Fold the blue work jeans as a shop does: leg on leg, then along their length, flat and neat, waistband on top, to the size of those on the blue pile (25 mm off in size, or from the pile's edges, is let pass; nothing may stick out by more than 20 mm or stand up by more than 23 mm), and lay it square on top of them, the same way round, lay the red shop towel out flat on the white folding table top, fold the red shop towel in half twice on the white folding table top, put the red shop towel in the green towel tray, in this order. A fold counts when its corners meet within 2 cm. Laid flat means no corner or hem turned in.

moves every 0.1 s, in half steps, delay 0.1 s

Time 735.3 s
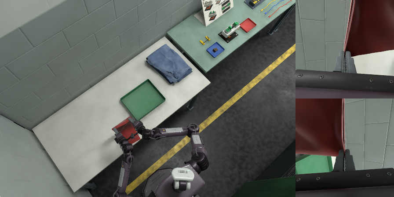C568 R466971395436537567475407528002e591961368 L438971374447538576523593470003e453975246

R525456464514500512500 L526452465514500512500
R524460465514500512500 L524458465512500511500
R520462467512500508500 L521460466510500510500
R516462470508500506500 L521462469508500506500
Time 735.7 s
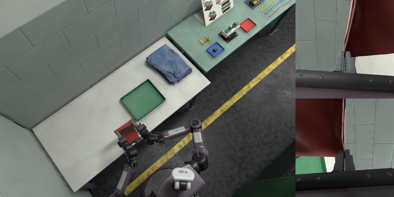C568 R472962387433525570483403519002e594950374 L444960366445526579515597479003e446969242

R515462471508502506500 L522464471508500506500
R518464474508502506500 L522468474507500507500
R517466475507500507500 L518470474505498506500
R515470478505500506500 L515472474507498504500
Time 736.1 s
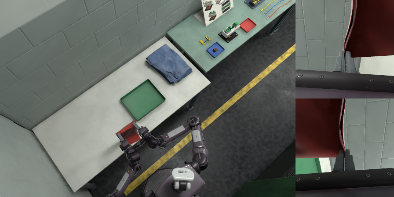C568 R476954381433518572487402513002e590939378 L448953359444518581510598485003e442964242

R515476481 L516476480
R514482483 L513480485
R512484486502500501500 L513484487
R510486490 L512486489
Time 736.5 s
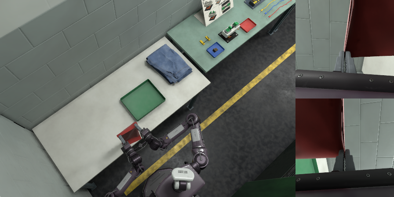C568 R479948377432515572490401511002e586930379 L451948355443515581508599488003e441962245

R506492492 L509490494
hold
hold
hold
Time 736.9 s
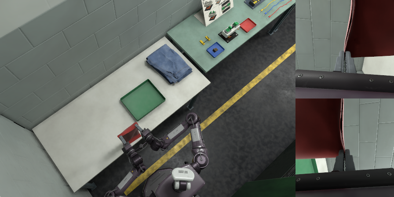C568 R480947376432514572490401510002e585927380 L452946354443515581508599488003e441962247

hold
R503498495
R504498493
R503498492 L507498497
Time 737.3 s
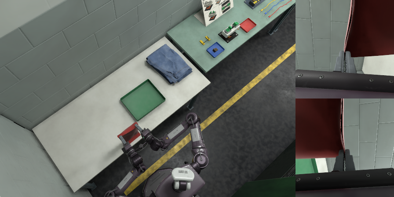C568 R479947376432514572490401510002e585927380 L452946354443515581508599488003e441962247

R503498492
hold
hold
hold
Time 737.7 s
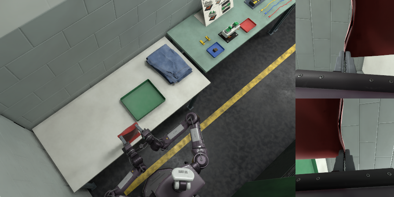C568 R480946376432514572490401510002e584925380 L453946354443515581508599488003e442962248

hold
hold
hold
R497506501 L499502504
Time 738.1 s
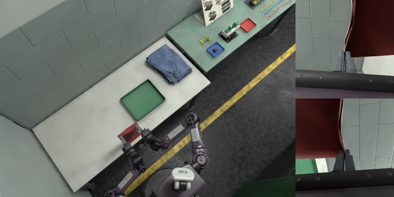C568 R480946376432514572490401510002e584925380 L452946354443515581508599488003e442962248

R494512508 L495506511
R493518514 L494512513
R491520513 L493518514
R489524517 L490522518e499502487
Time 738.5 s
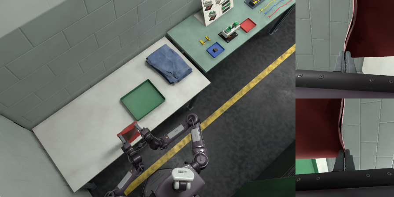C568 R478950379432514572490401510002e586931379 L451948357443515581508599488003e442962246

R488526518 L488524521
R487530520 L486528524
R485530522 L485530526
R482532524500500500500 L483532525
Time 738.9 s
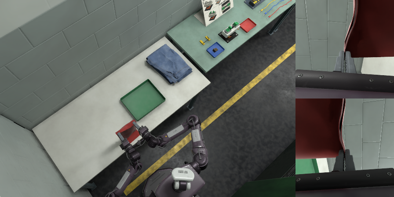C568 R474956384432514572490401510002e589938378 L447955363443515581508599488003e442964245

R480532525498500499500 L484534528498502499500
R482536526 L484534528
R483538529498500499500 L485532526498500499500
R484538530497500498500 L485534526497500498500
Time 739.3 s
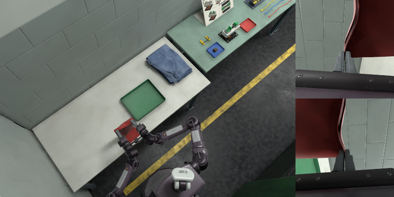C568 R469965392433516572489401512002e589944376 L442963370443516581509599487003e445966245

R485536529497498498500 L484536528497500498500
R484534528493498496500 L484536528493500496500
R481534528490500490500 L481534528490500490500
R481532528486500488500 L479532527486500488500
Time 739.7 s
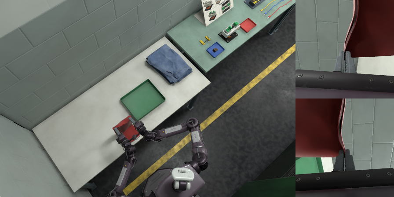C568 R465973398433521571486402516002e589948375 L438971376444521580512598483003e446968247

R481532528486500488500 L479532527486500488500
R481532528486500488500 L481532528486502488500
R481532528486500488500 L482534526486502488500
R484530528485500487500 L482530524485500487500
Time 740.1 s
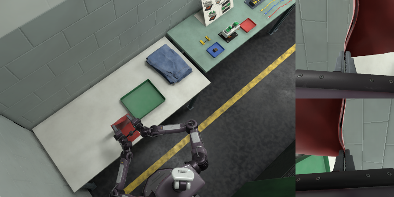C568 R461980405436534568477406526002e587953372 L433978383446535577521594472003e450971251

R483526525483500486500 L483526525485500487500
R484524523483500486500 L486524524485500487500
R484526520483500486500 L486524524483500486500
R485526519485500487500 L485524522483500486500
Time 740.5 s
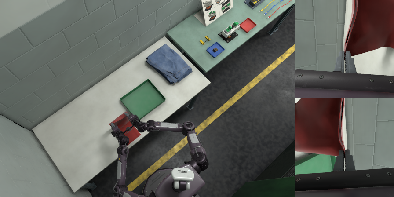C568 R456987411440549563468413537002e581957370 L429985389450549572530587461003e454972259

R486524517485500487500 L488522518485500487500
R487520515486500488500 L489520517487500491500
R488518514488500492500 L489518517488500492500
R490518515488500492500 L488516514490500490500
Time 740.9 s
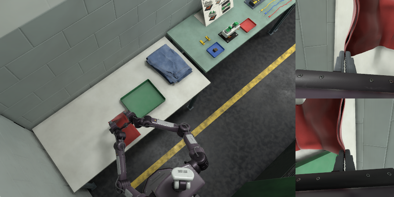C568 R453993415445561557460421547002e572958367 L426991394455561565538579452003e459972268

R488518514490498490500 L491512513490500490500
R489516512491500492500 L491514513490500493500
R494514508491500492500 L494514513490500493500
R498508503493500496500 L498508506
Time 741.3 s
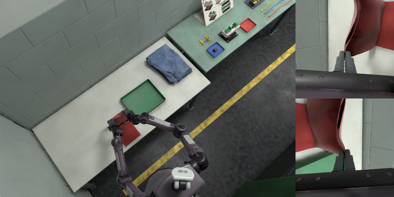C568 R450997419449569552455428553002e564956366 L424995398459569560543572446003e462968275

hold
L501498496
L501496496501500498500
hold
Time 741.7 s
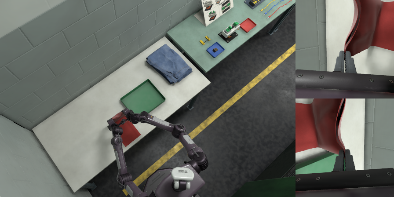C568 R450998419450570550455429554002e562955365 L424995398461571559544571444003e462967277

hold
hold
hold
R501496498 L501498498
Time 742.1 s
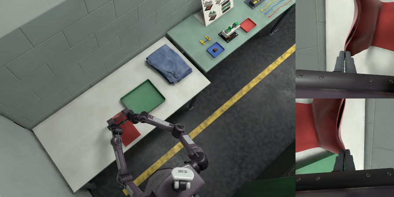C568 R450998419450570550455429554002e562955365 L423995398461571559544570445003e462967277

L499498497
hold
R501498498
hold
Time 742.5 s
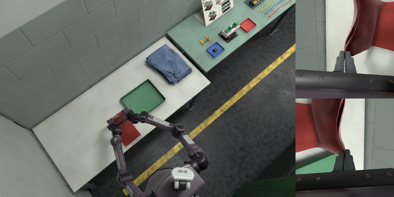C568 R450998420450570550455429554002e562955365 L423995398461571559544571445003e462967278

hold
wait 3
R510500490 L508500488
R517500482 L513502480
R520500477 L516504477
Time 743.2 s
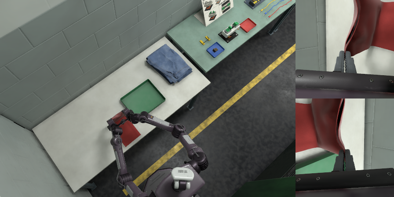C568 R450998419450570550454429554002e563955365 L424995398461571559544571445003e462968277

R520500477e514502505 L517506475
R520506477 L520508475
R520508477 L520510475
R521510473 L520514475
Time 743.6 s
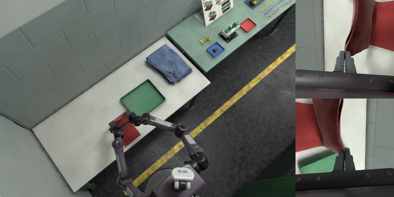C568 R455999414450570550455429554002e569958366 L428997392461571559544571445003e463973270

R522514471 L521516473
R521520473 L522520471
R521526476 L524526472
R521530476 L522530474
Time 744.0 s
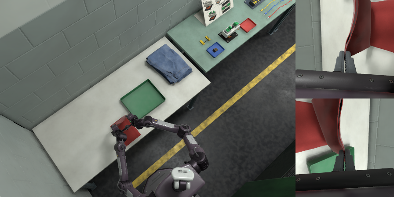C568 R459999409450570550455429554002e574961366 L432999387461571559544571445003e463976266

R524534475 L521534473
R521536476 L521534473
R520538477 L518534474
R517532478 L518532476
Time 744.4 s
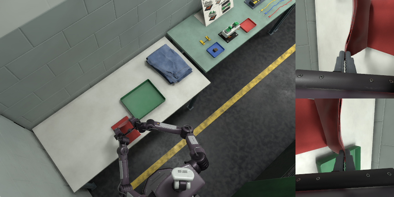C568 R464999403450570550455429554002e580964365 L437999381461571559544571445003e463979257

R519530479 L518530476
R519526479 L516526480502500501500
R519526479502500501500 L516528480
R520526482 L516528480502500501500
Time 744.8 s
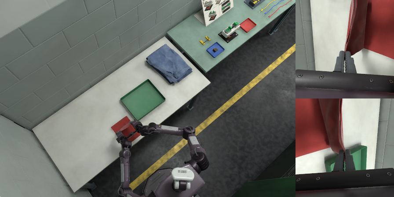C568 R467999400450570550455429554002e584966364 L440999377461570559544571445003e463981253

R517526482 L515526481
R511516488 L509516487
hold
hold
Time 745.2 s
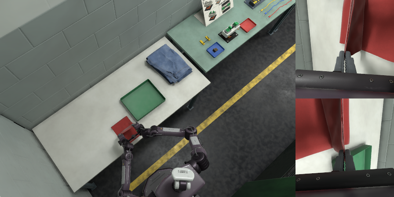C568 R471999396450570551455429553002e587967364 L443999374461570560544571445003e462981250

L501498498
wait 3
R507510490502500501500 L508510488502500504500
R513524480503500502500 L515522481
R516526477505500503500 L517526478503500502500
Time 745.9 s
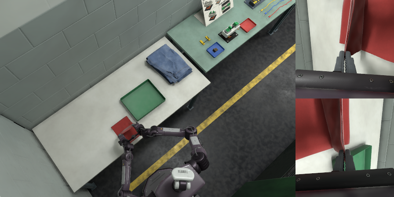C568 R471999395449569551455428553002e588967363 L444999372459569560542572446003e461981248

R515522478505500503500 L516524480505500503500
R512522482503500502500 L512522482505500503500
R511520483503500502500 L512520486503500502500
R510518485503500502500 L512518486503500502500
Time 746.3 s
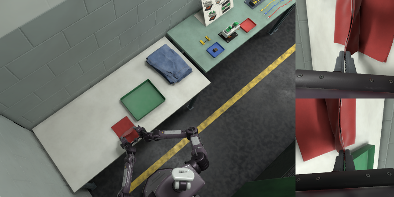C568 R474999391448566553457425551002e590967363 L447999368458566562541575448003e461981244

R510516485505500503500 L509518487505500503500
R510516485505500503500 L511514488
R512516486505500503500 L511514488502500504500
R511516488504500505500 L510514490505500506500
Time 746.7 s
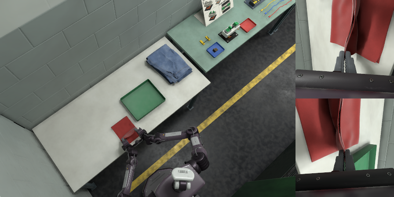C568 R476999388446564555458423549002e591968363 L449999366457564564540577450003e460981243

R511516488507500507500 L508516488508500506500
R512516489510500507500 L509518487508500506500
R511514488508500506500 L507518486507500507500
R510510490507500507500 L507516486509500508500
